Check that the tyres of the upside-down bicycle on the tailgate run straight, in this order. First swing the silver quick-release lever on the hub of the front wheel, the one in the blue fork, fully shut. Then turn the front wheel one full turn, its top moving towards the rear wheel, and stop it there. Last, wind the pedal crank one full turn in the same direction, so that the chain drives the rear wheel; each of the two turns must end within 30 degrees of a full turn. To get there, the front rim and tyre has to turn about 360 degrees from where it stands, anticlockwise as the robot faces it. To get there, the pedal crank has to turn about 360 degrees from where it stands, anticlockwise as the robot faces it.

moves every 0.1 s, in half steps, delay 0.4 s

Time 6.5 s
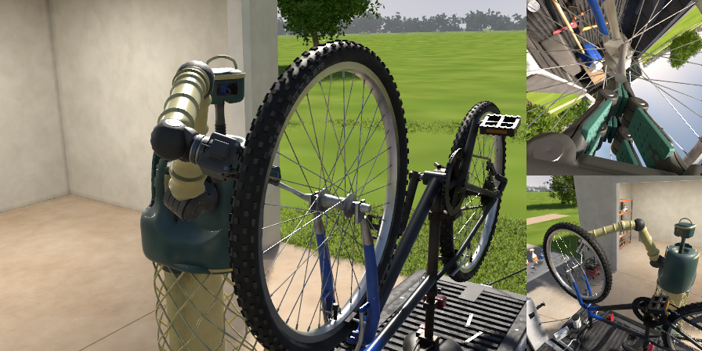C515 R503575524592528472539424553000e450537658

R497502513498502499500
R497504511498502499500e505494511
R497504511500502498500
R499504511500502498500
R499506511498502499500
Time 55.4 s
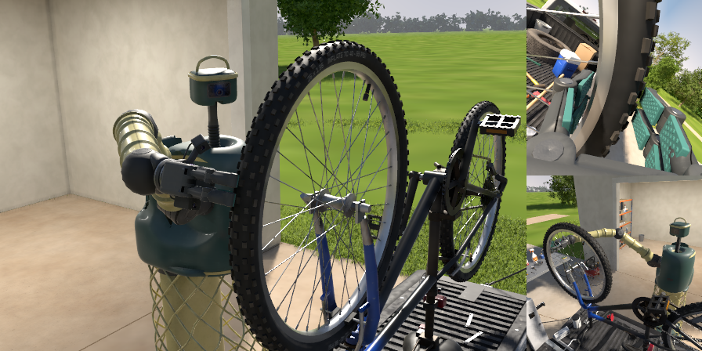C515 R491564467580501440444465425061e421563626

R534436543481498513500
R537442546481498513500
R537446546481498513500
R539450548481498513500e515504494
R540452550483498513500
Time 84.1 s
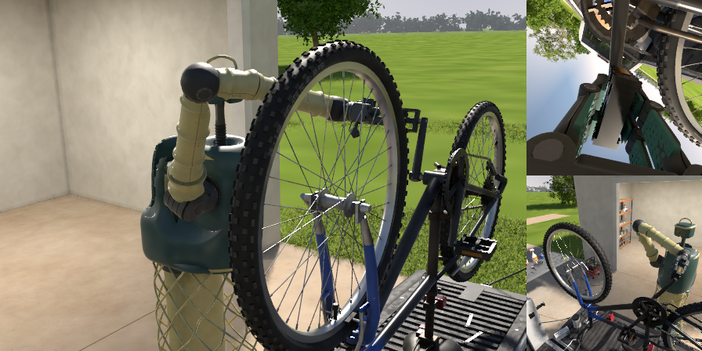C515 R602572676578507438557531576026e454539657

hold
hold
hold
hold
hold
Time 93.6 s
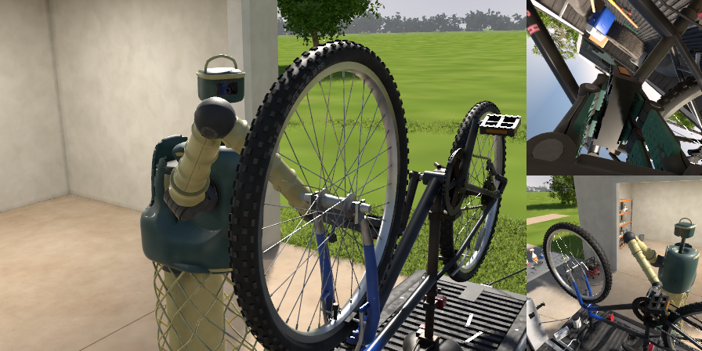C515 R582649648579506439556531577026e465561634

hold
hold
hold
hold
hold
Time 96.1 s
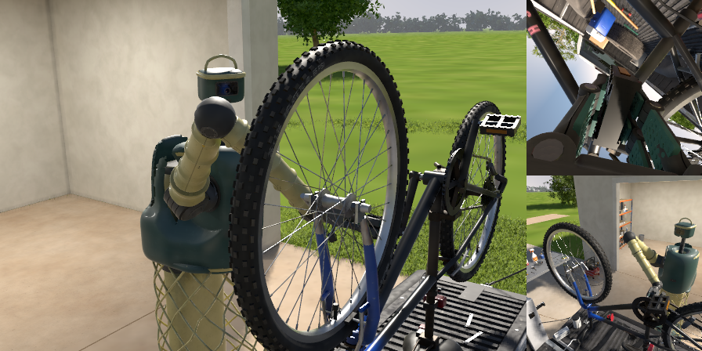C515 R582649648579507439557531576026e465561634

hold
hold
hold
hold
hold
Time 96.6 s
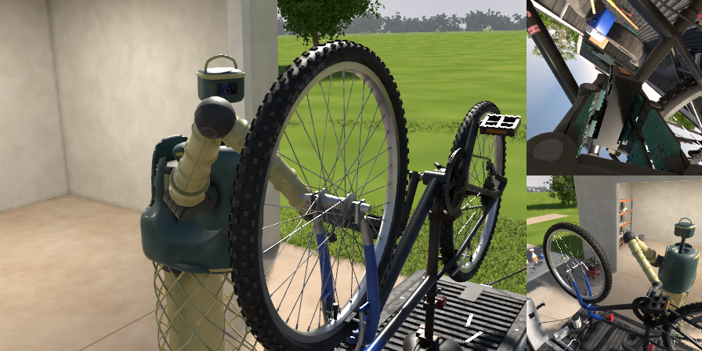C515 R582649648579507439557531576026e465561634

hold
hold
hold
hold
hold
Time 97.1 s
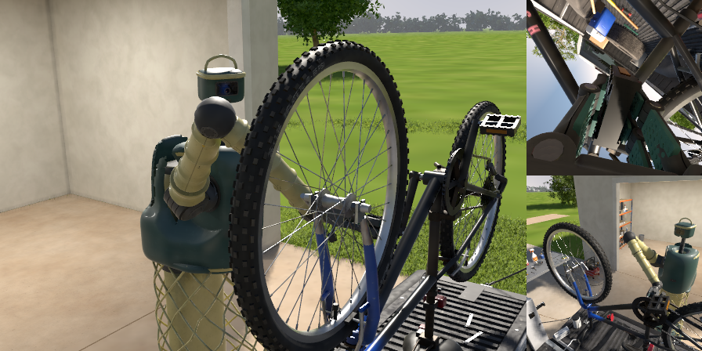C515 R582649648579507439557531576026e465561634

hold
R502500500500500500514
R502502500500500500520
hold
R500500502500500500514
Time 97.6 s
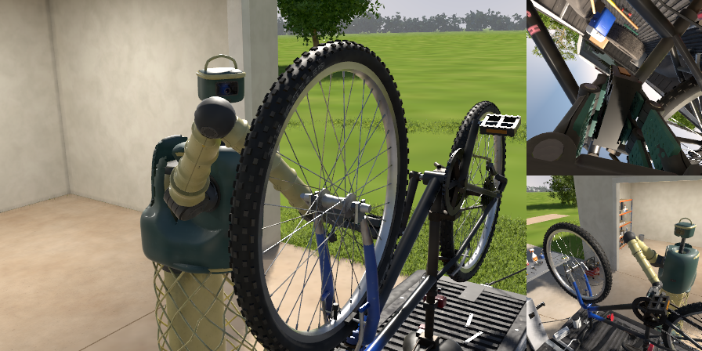C515 R582649648579507439557531576026e465561634

R497500505
R492500508500500500512e495504497
R481498515
R471496522500500500510
R464496530
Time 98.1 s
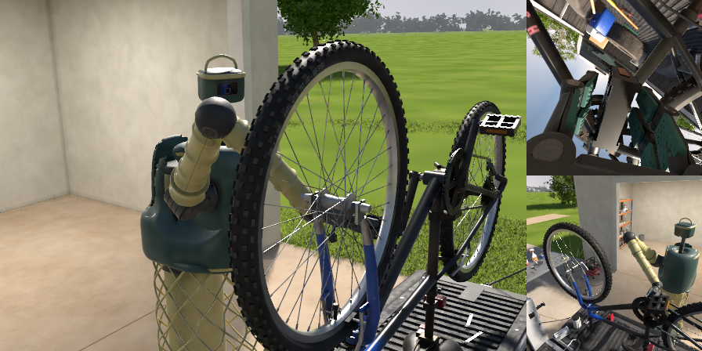C515 R582649648579507439557531576062e466561634

R461498533500500500510
R464502530500500502500e490494502
R469508522503500505506
R474516513509500510500
R481520505512500515506
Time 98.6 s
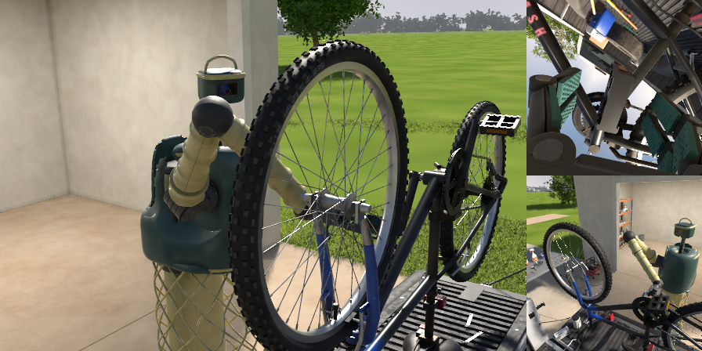C515 R576649652579507439556531577086e463560635

R480526503516502523500
R478530504519502526500
R475532506520500528500e458490496
R471528509520500528500
R468528510521500528500
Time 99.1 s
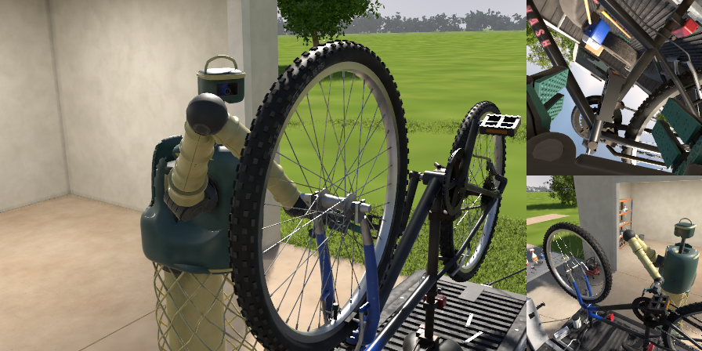C515 R568652657578516440554530578112e459559635

R466526513521500526500
R465524515521500526500
R463522516519500526500
R460520514519500526500
R463516516519500524500e466484511
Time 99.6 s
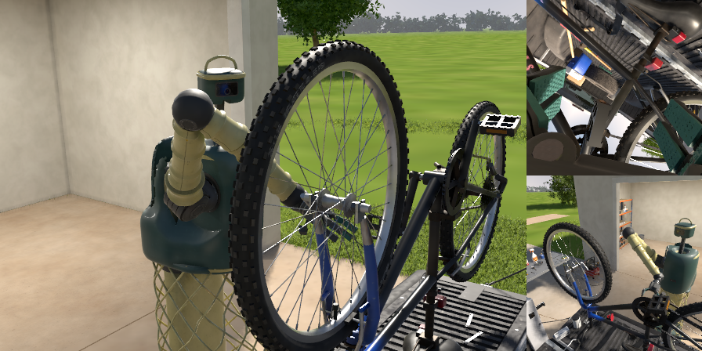C515 R561660659570544445547529583112e449555635

R469512514515500519500
R476508512510500516500
R487504507506500509500
R497500503503500503500
hold
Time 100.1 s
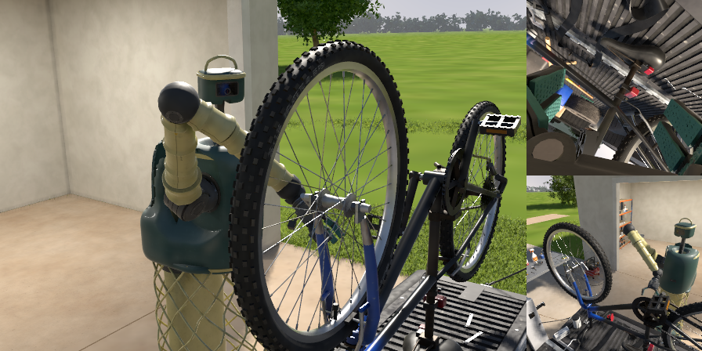C515 R551666662558568454541524588112e439550638

hold
hold
R500500502
hold
hold
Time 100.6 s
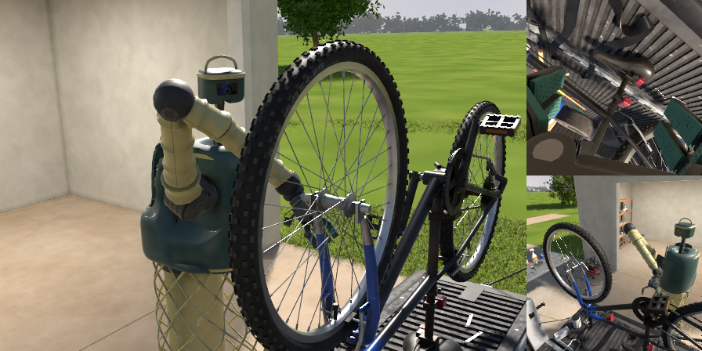C515 R547667664553574458539522589112e437549639

hold
hold
hold
hold
hold
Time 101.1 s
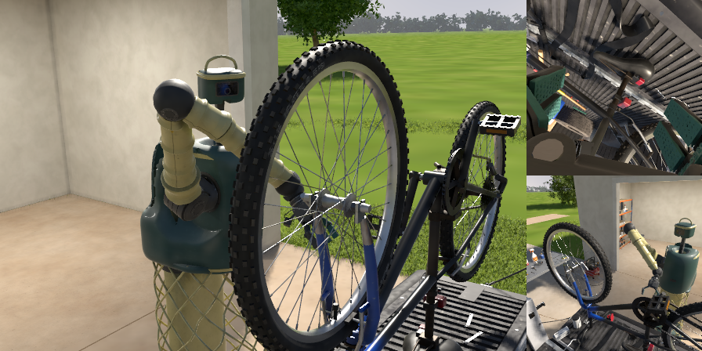C515 R547667664553574458539522589112e437549639

hold
hold
hold
hold
hold
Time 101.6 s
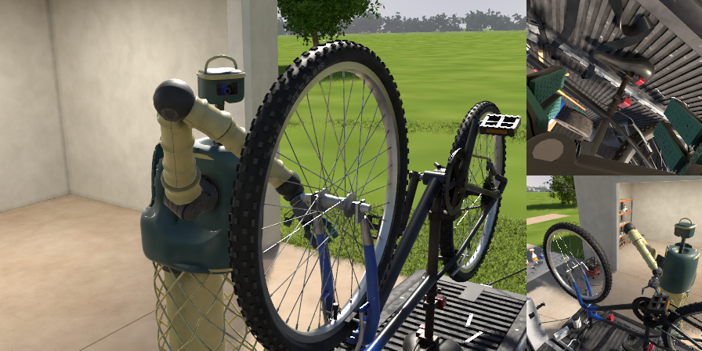C515 R547667664553574458539522589112e437549639

done
